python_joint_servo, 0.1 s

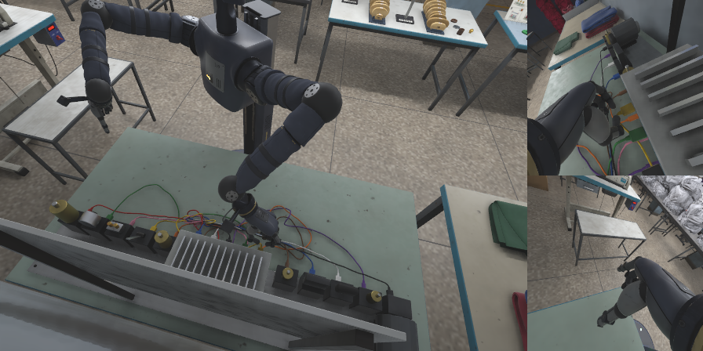R joints 110 22 -117 94 -91 103 -15, 544 -179 142, 16 -1 -99, -10 -99 0, 72, tips 15 -13 123, 15 105 124, 6 44 74, -10 40 66, -21 39 59. L joints -20 121 -10 108 -101 78 -20, 381 592 109, 20 15 -97, 60 -80 0, 6, tips 18 -31 106, 18 -62 108, 6 -43 74, -10 -41 66, -21 -40 59. Torso joints 650. Base. Camera 583 766 862, -41 -40 -82, -75 66 5
right.servo_j([1.923, 0.376, -2.038, 1.644, -1.583, 1.805, -0.263])
right.gripper.move(0.072)
right.move_thumb(0.015, -0.013, 0.123)
right.move_index(0.015, 0.105, 0.124)
right.move_middle(0.006, 0.044, 0.074)
right.move_ring(-0.010, 0.040, 0.066)
right.move_little(-0.021, 0.039, 0.059)
left.servo_j([-0.357, 2.109, -0.181, 1.893, -1.765, 1.360, -0.342])
left.gripper.move(0.006)
left.move_thumb(0.018, -0.031, 0.106)
left.move_index(0.018, -0.062, 0.108)
left.move_middle(0.006, -0.043, 0.074)
left.move_ring(-0.010, -0.041, 0.066)
left.move_little(-0.021, -0.040, 0.059)
torso.move(0.650)
base.move(0.000, 0.000, 0.000)

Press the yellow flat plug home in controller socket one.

right.gripper.move(0.071)
left.servo_j([-0.373, 2.103, -0.175, 1.891, -1.774, 1.353, -0.333])
left.move_index(0.018, -0.063, 0.108)
